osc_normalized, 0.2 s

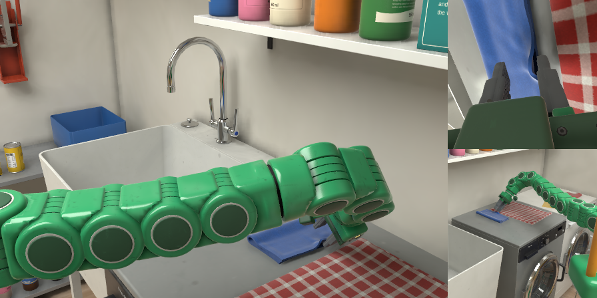R 759 536 341, -27 59 -76, 51 -58 -63, 33. Camera 712 -376 889, -17 91 -37, 98 18 -1

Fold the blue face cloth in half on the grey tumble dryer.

[0.001, -0.046, 0.144, -0.128, -0.064, 0.014, 0.06]
